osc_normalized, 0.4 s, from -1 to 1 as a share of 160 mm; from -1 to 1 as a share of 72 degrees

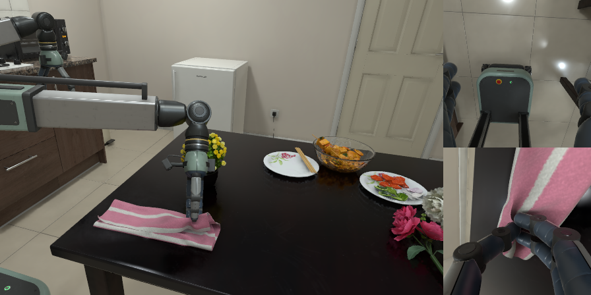R 200 -805 47, -57 -18 -81, 74 33 -59, 0, tips 0 -4 146, 12 5 148, -12 5 147. L 585 -80 191, 0 0 -100, 0 -100 0, 126, tips 0 75 145, 12 -74 147, -12 -74 147. Camera -311 -1002 469, 88 24 -41, 28 -96 4

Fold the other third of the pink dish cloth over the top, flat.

[0.055, 0.001, -0.077, 0.027, -0.031, 0.000, 1.00, 0.000, 0.000, 0.000, 0.000, 0.000, 0.000, 0.000, 0.000, 0.000, 0.000, 0.000, 0.000, 0.000, 0.000, 0.000, -1.00, 0.000, 0.000, 0.000, 0.000, 0.000, 0.000, 0.000, 0.000, 0.000]
